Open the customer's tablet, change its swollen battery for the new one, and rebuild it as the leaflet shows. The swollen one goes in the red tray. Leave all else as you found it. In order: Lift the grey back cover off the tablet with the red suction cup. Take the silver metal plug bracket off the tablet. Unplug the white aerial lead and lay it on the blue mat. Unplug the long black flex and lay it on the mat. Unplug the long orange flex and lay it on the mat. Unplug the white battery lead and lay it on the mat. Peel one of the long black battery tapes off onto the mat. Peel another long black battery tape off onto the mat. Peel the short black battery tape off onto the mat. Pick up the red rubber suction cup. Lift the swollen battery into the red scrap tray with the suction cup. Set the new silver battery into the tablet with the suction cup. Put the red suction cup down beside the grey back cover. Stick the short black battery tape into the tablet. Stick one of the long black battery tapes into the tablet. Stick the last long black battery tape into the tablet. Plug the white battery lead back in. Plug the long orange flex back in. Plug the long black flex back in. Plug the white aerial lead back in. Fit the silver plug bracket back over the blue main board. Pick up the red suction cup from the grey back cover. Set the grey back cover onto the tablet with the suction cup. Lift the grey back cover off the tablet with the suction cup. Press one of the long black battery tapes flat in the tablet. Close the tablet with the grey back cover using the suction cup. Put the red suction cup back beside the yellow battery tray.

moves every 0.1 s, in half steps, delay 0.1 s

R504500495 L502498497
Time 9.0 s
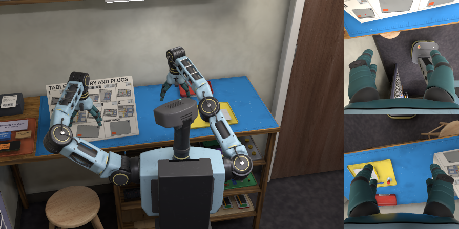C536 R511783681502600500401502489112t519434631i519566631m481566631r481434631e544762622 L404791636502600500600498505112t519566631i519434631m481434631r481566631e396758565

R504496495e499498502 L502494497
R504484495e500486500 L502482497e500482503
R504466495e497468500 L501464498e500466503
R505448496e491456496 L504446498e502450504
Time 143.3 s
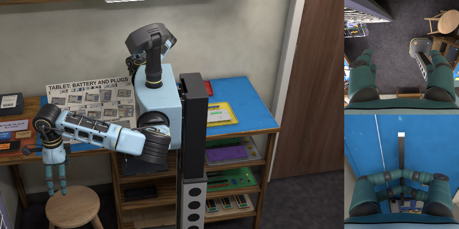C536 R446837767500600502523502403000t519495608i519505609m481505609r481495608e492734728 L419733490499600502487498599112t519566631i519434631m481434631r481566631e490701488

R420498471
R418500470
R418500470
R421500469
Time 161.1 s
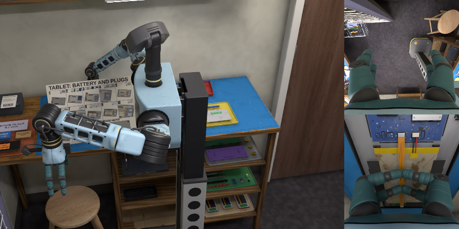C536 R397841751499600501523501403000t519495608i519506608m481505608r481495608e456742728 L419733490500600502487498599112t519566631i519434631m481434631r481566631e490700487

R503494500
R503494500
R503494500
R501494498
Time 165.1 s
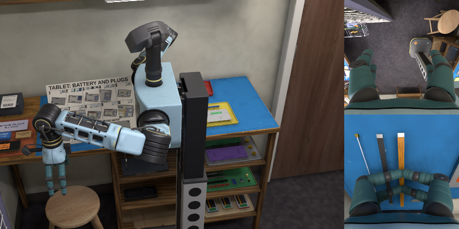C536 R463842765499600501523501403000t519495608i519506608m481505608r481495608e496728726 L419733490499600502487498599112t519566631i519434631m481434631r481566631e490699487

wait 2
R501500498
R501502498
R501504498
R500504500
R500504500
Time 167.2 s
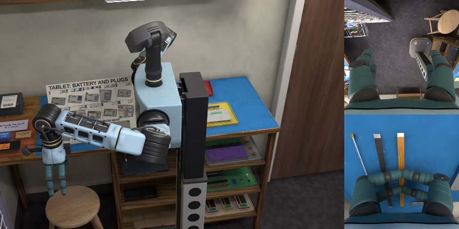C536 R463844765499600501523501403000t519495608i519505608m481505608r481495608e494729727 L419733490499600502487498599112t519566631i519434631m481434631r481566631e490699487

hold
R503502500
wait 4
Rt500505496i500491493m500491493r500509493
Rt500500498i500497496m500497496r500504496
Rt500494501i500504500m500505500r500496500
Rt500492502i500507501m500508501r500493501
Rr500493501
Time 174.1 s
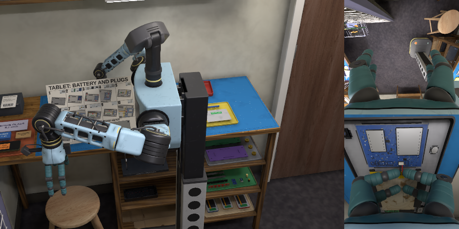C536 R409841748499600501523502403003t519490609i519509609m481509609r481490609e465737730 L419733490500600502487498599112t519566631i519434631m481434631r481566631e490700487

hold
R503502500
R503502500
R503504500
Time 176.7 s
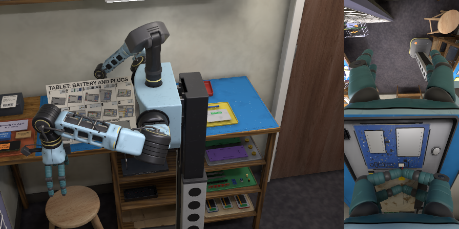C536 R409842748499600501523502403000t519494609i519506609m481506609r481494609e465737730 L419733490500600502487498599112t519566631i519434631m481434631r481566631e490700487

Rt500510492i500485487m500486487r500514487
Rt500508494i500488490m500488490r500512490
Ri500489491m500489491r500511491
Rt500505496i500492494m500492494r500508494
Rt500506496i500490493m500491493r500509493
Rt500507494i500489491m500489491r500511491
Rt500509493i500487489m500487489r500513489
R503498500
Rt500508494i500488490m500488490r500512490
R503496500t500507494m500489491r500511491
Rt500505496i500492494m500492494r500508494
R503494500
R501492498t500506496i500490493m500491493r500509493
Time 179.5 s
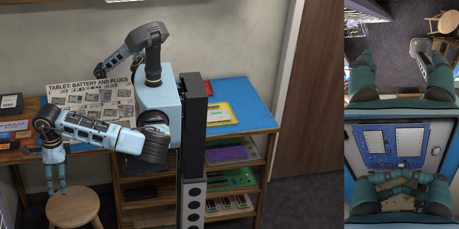C536 R409841748499600501523502403000t519495608i519505609m481505608r481495608e466736730 L419733490500600502487498599112t519566631i519434631m481434631r481566631e490700487

R501500498
R501500498
R503500500
R503502500
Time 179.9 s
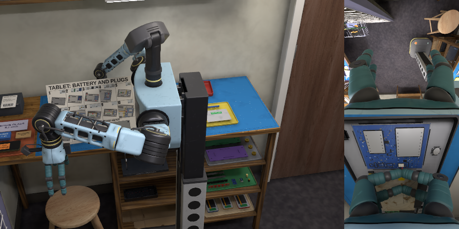C536 R409841748499600501523502403000t519495608i519505609m481505608r481495608e465737730 L419733490500600502487498599112t519566631i519434631m481434631r481566631e490700487

hold
R501502498
hold
R501500498
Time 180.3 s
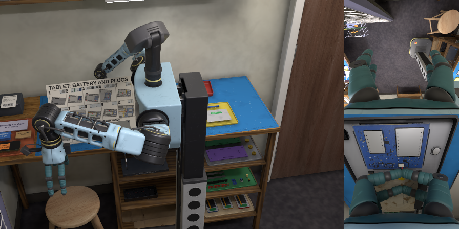C536 R409842748499600501523502403000t519495608i519505609m481505608r481495608e465737730 L419733490500600502487498599112t519566631i519434631m481434631r481566631e490700487

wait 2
Rt500509493i500487488m500487489r500513489
Rt500508494i500488490m500488490r500512490
Ri500488489
hold
Rt500509493i500487488m500487489r500513489
hold
R503500500i500486488m500486488r500514488
R503500500501500498500t500509492i500486487
Rm500486487r500514487
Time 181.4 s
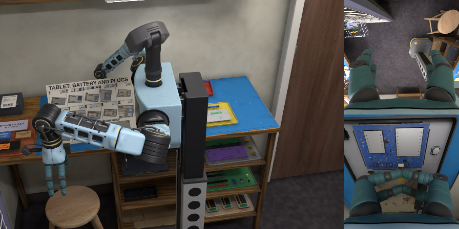C536 R409842748499600502523502403000t519495608i519505609m481505608r481495608e465737730 L419733490500600502487498599112t519566631i519434631m481434631r481566631e490700487

R503500500501500496500t500510492
Rt500509493i500487488m500487489r500513489
Rt500508494i500488489m500488490r500512490
R503500500500500497500
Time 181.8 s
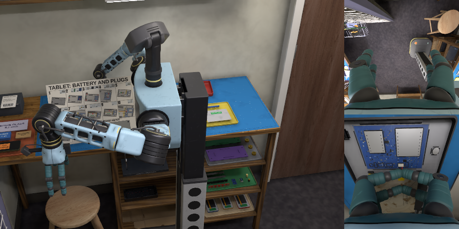C536 R409842748501600502523502403000t519495608i519505609m481505608r481495608e464737730 L419733490500600502487498599112t519566631i519434631m481434631r481566631e490700487

R503500500501500496500
hold
R503500500501500496500t500509492i500486487m500487488r500513488
Rt500510492i500485486m500485487r500515487
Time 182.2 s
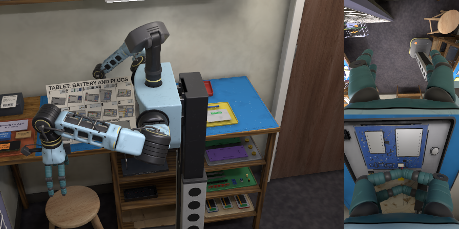C536 R409842748503600502523501403000t519495608i519505609m481505608r481495608e464738730 L419733489500600502487498599112t519566631i519434631m481434631r481566631e490700487

R500500500501500496500t500511490i500484484m500484485r500516485
hold
hold
R500502500501500498500t500511491
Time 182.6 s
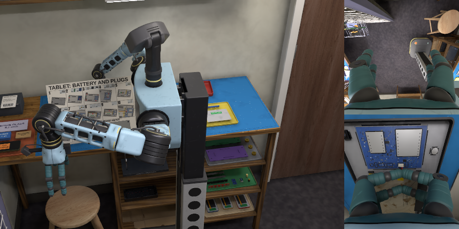C536 R409842748504600502523501403000t519495608i519505608m481505608r481495608e463738730 L419733490499600502487498599112t519566631i519434631m481434631r481566631e490700487

R501500498502500497500
hold
hold
hold
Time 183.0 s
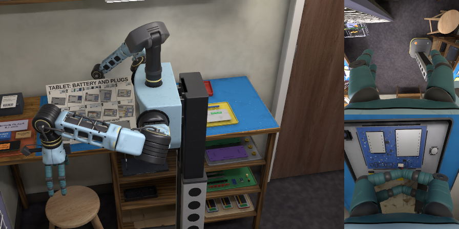C536 R409842748506600503523502403000t519495608i519505608m481505608r481495608e463738730 L419733490500600502487498599112t519566631i519434631m481434631r481566631e490700487

hold
hold
hold
hold
R502498501499500502500
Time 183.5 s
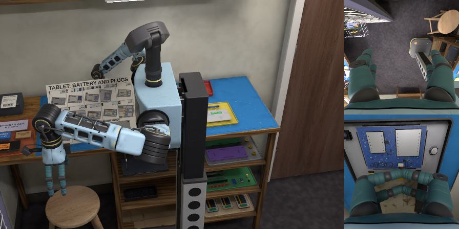C536 R409842748506600503523502403000t519495608i519505608m481505608r481495608e463738730 L419733490500600502487498599112t519566631i519434631m481434631r481566631e490700487

hold
R502496501498500503500
R502494501499500504500
R503492500499500504500
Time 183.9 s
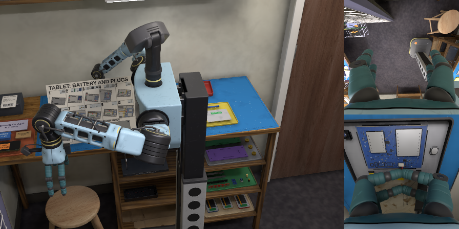C536 R409842748504600502523501403000t519495608i519505608m481505608r481495608e463738730 L419733490500600502487498599112t519566631i519434631m481434631r481566631e490700487

R501492498499500504500
R501494498499500504500
R501494498499500504500
R503494500499500504500
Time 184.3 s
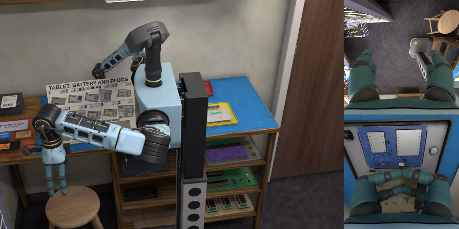C536 R409841748502600502523501403000t519495608i519505608m481505608r481495608e465737730 L419733490500600502487498599112t519566631i519434631m481434631r481566631e490700487

R503494500499500504500
hold
hold
R503498500499498502500
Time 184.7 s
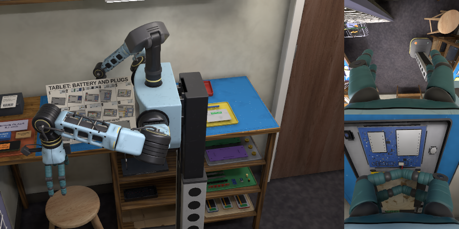C536 R409840748500600502523502403000t519495608i519505608m481505608r481495608e466736730 L419733490500600502487498599112t519566631i519434631m481434631r481566631e490700487

hold
hold
hold
hold
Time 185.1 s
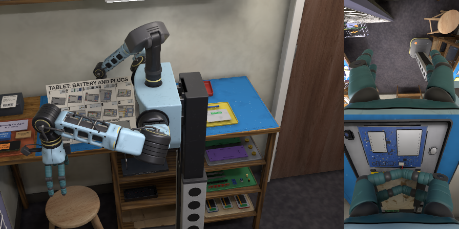C536 R409840748500600501524501403000t519495608i519505608m481505608r481495608e466736730 L419733490500600502487498599112t519566631i519434631m481434631r481566631e490700487

R500502500t500509492i500485486m500485487r500514487
Rt500504496i500492493m500492493r500507493
R500504500t500498500i500502499m500501499r500498499
Rt500495501i500505501m500505501r500495501
R503500500
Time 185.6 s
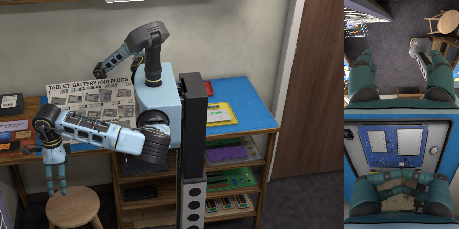C536 R409841748500600501524501403000t519493608i519506608m481506608r481493608e465737730 L419733490500600502487498599112t519566631i519434631m481434631r481566631e490700487

Rt500498501
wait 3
R501500498
R501502498
R501504498
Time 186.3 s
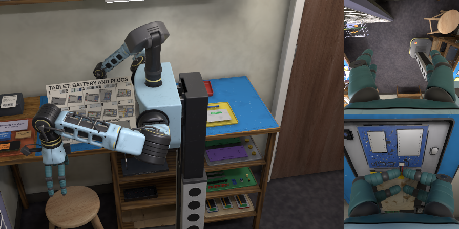C536 R409841748500600501524501403003t519490609i519509609m481510609r481490609e465737730 L419733490500600502487498599112t519566631i519434631m481434631r481566631e490700487

hold
R503504500
R503504500
R503504500
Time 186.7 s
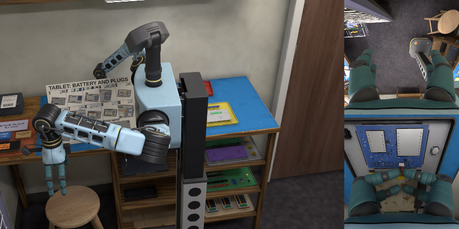C536 R409842748500600501524501403003t519490609i519509609m481510609r481490609e465737730 L419733490500600502487498599112t519566631i519434631m481434631r481566631e490700487

R501504498
R501504498
R503498500
hold
hold
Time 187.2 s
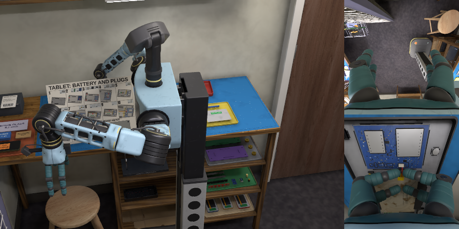C536 R409842748500600501524501403003t519490609i519509609m481510609r481490609e465737730 L419733490500600502487498599112t519566631i519434631m481434631r481566631e490700487

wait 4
R501500498
R501502498
hold
R501502498
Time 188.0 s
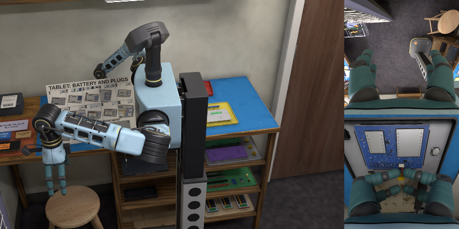C536 R409842748500600501524501403003t519490609i519509609m481510609r481490609e465737730 L419733490500600502487498599112t519566631i519434631m481434631r481566631e490700487

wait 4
Rm500501501r500499501
hold
Rt500505500i500495500m500496501r500504501
R502502501
Rm500496501r500504501
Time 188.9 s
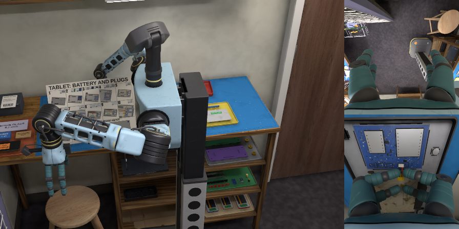C536 R409842748499600501524501403000t519494610i519507609m481507609r481493609e464737730 L419733489500600502487498599112t519566631i519434631m481434631r481566631e490700487

Rt500502498i500496497m500497498r500503498
Rt500504497i500494496m500495497r500504497
Rm500495496r500505496
R503500500i500494496
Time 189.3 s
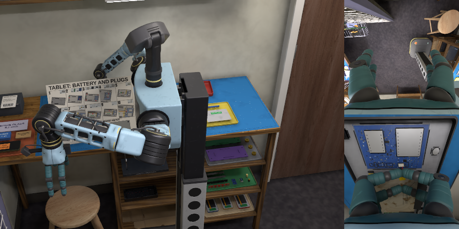C536 R409842748500600501524501403000t519495609i519506609m481506608r481494608e464737730 L419733489500600502487498599112t519566631i519434631m481434631r481566631e490700487

Rt500504497i500493495m500494496r500506496
Rt500505497
Ri500492494m500493495r500507495
Rt500505496
Rt500506496i500491494m500492495r500508495
Ri500490493m500492494r500508494
R503498500t500506495i500490492r500509493
Rt500507495m500491493
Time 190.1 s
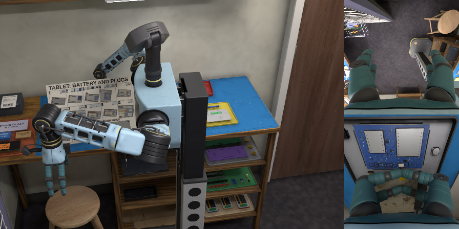C536 R409842748500600501524501403000t519495609i519505609m481505608r481495608e464737730 L419733490500600502487498599112t519566631i519434631m481434631r481566631e490700487

R503496500t500507494i500489491m500490492r500510492
hold
R503494500t500508493i500488490m500489491r500511491
R503492500
Rt500509493i500487489m500488490r500512490
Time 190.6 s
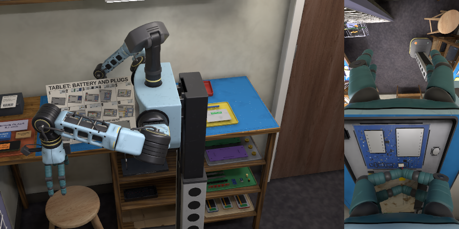C536 R409842748500600501524501403000t519495609i519505609m481505608r481495608e465737730 L419733490500600502487498599112t519566631i519434631m481434631r481566631e490700487

R501492498
R501492498t500509492i500486488m500487489r500513489
R501490498t500510492i500485487
Rt500510491m500487488r500514488
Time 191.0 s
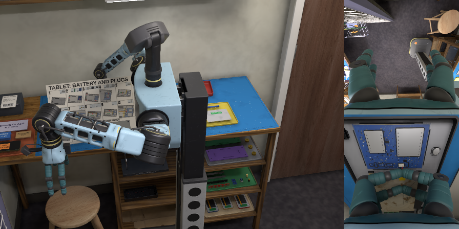C536 R409841748500600501524501403000t519495609i519505609m481505608r481495608e465736730 L419733490500600502487498599112t519566631i519434631m481434631r481566631e490700487

R501492498i500484486m500486488
Rt500511491i500484485m500486487r500514487
R502494501t500511490m500485486r500515486
Ri500483484
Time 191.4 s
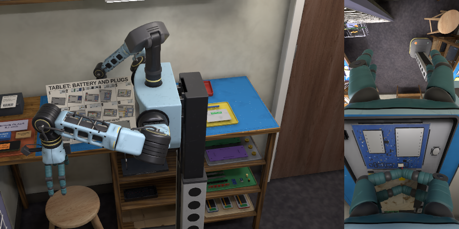C536 R409841748500600501524501403000t519496609i519505609m481505608r481495608e465736730 L419733490500600502487498599112t519566631i519434631m481434631r481566631e490700487

Ri500483483m500484485r500516485
R501496498
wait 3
R501498498
R501500498
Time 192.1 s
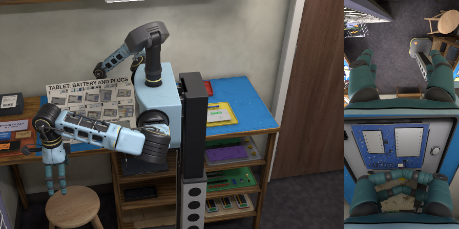C536 R409841748500600501524501403000t519496608i519505609m481505608r481495608e465736730 L419733490500600502487498599112t519566631i519434631m481434631r481566631e490700487

hold
R502502497
hold
R503500500
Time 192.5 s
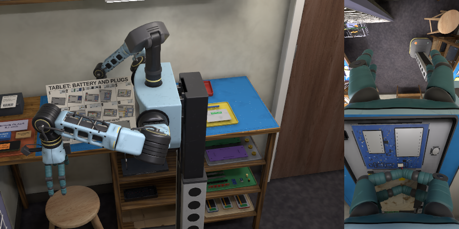C536 R409841748500600501524501403000t519496608i519505609m481505608r481495608e465737730 L419733490500600502487498599112t519566631i519434631m481434631r481566631e490700487

R503500500
R503500500
R501500498
R501500498
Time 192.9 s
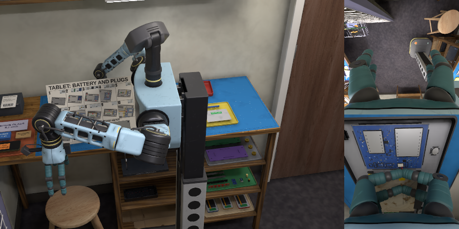C536 R409842748500600501524501403000t519496608i519505609m481505608r481495608e465737730 L419733490500600502487498599112t519566631i519434631m481434631r481566631e490700487

R501500498
hold
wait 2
Rt500509492i500485485m500486487r500514487
Rt500504496i500492492m500493493r500507493
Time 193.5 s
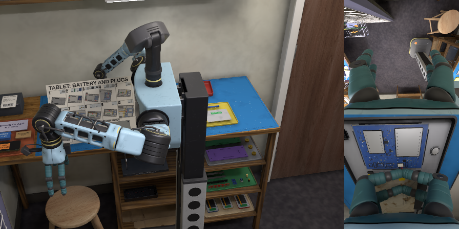C536 R409842748500600501524501403000t519496608i519505609m481505608r481495608e464737730 L419733490500600502487498599112t519566631i519434631m481434631r481566631e490700487

Rt500497500i500501498m500501499r500498499
Rt500494501i500505500m500505501r500495501
hold
Rt500497501
R503500500
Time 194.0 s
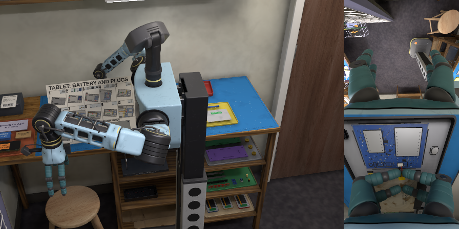C536 R409842748500600501524501403003t519490609i519510609m481510609r481490609e464737730 L419733490500600502487498599112t519566631i519434631m481434631r481566631e490700487

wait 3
R503498500
R504496501499500502500
R504496501499500504500r500500501
R504496501
R506498499499500504500
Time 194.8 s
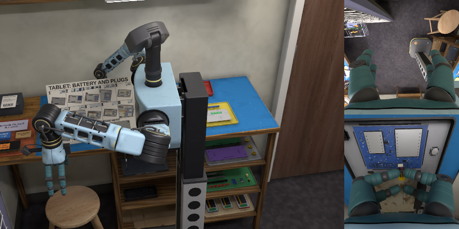C536 R409842748498600501524501403003t519490609i519510609m481510609r481490609e465736730 L419733490500600502487498599112t519566631i519434631m481434631r481566631e490700487

hold
R503498500
hold
hold
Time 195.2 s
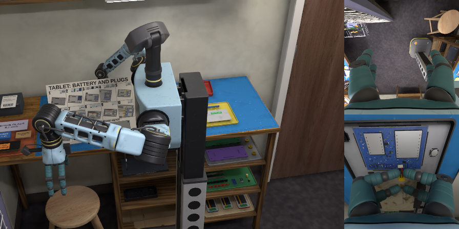C536 R409842748497600500524501403003t519490609i519510609m481510609r481490610e466736730 L419733490500600502487498599112t519566631i519434631m481434631r481566631e490700487

hold
R501500498
R500502500
R502504501
hold
R503502500
R503504500r500499500
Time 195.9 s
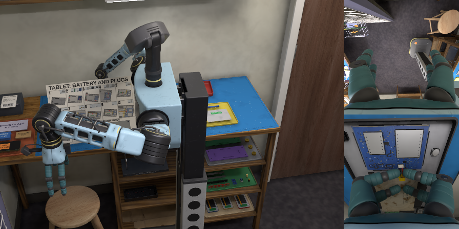C536 R409842748497600500524501403003t519490609i519510609m481510608r481491608e466736730 L419733489500600502487498599112t519566631i519434631m481434631r481566631e490700487

hold
R503498500
hold
Rr500499501
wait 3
